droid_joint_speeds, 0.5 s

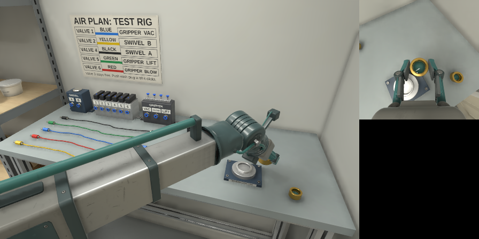R joints 42 91 104 108 12 -46 163, 688 -532 70, 62 -36 -70, -50 -87 0, 43. Torso joints 593. Camera 109 -435 494, 84 25 -49, 28 -96 -2

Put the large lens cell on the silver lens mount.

[-0.06, -0.03, -0.038, -0.039, -0.01, 0.04, 0.00, 0.66, 0.000]
